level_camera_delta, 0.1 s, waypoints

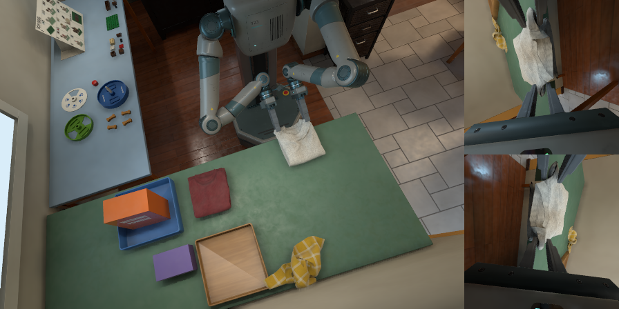R 45 1197 623, 25 54 -81, 16 -84 -51, 24. L 195 1198 668, 25 54 -80, -16 84 51, 24. Base. Camera 1244, -15 91 38, 99 16 0

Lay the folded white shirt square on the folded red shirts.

R499497505498500500500 L499498504498500500500 B458499501
